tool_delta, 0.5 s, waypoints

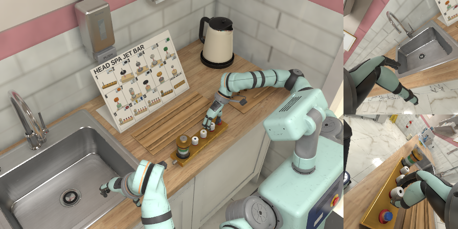R 160 1062 928, 2 100 0, -79 2 -61, 32, tips 13 17 104, 20 62 106, 5 62 105. L -148 846 470, -1 100 0, 93 1 -38, 81, tips 13 10 103, 18 -89 104, 3 -90 105. Base. Camera 1118, -1 73 68, 100 1 0

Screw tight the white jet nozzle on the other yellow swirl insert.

R498502500499499410491t500504501i500494500m500495500 L499499501 B500500500
